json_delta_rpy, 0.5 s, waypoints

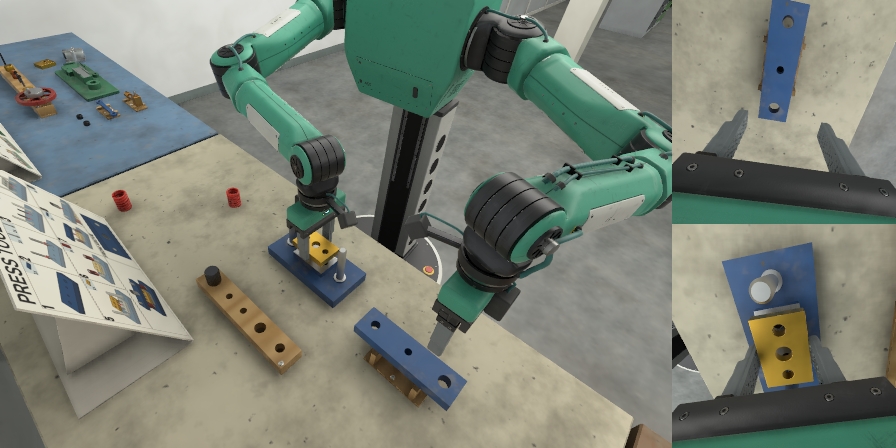R 601 133 73, 0 0 -100, 100 -10 0, 54. L 665 438 178, 1 0 -100, -100 10 -1, 80. Camera 997 453 631, -59 -41 -70, -61 79 6

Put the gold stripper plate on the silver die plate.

{"right": {"position": {"x": -2.5, "y": -1.0, "z": -3.6}, "grip": 0.40}, "left": {"position": {"x": -0.2, "y": -0.1, "z": 0.2}}}
